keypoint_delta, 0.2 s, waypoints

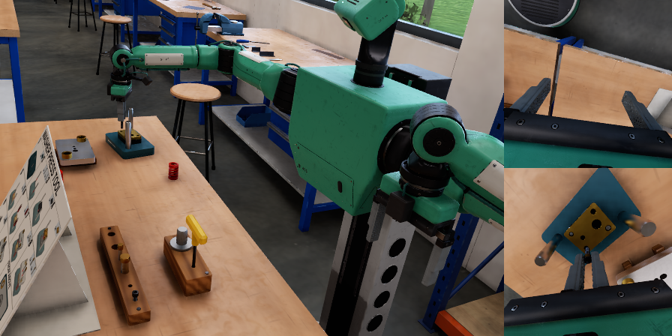R -386 602 1557, 0 100 0, 3 0 -100, 12. L 285 420 617, 0 100 0, 51 0 -86, 110. Base. Camera 1592, 5 43 90, 99 -11 0

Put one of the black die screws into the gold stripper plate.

R497507505501501485501500508 L500500500 B500500500
